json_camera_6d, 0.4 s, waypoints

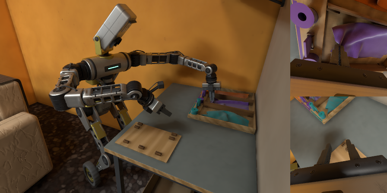R 96 69 824, 66 44 60, 47 39 -80, 42. L 453 19 1197, 18 92 34, 86 2 -51, 3. Base. Camera 1321, -1 -90 -44
{"right": {"position": [0.096, 0.069, 0.824], "rotation": [0.586, -0.809, -0.049, 0.466, 0.386, -0.796], "gripper": 0.042}, "left": {"position": [0.453, 0.019, 1.197], "rotation": [0.473, -0.387, 0.791, 0.863, 0.022, -0.505], "gripper": 0.003}, "base": [0.000, 0.000, 0.000]}

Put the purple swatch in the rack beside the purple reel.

{"right": {"position": [0.096, 0.069, 0.824], "rotation": [0.585, -0.809, -0.049, 0.466, 0.385, -0.796], "gripper": 0.042}, "left": {"position": [0.446, 0.023, 1.200], "rotation": [0.473, -0.384, 0.793, 0.869, 0.057, -0.491], "gripper": 0.006}, "base": [0.000, 0.000, 0.000]}
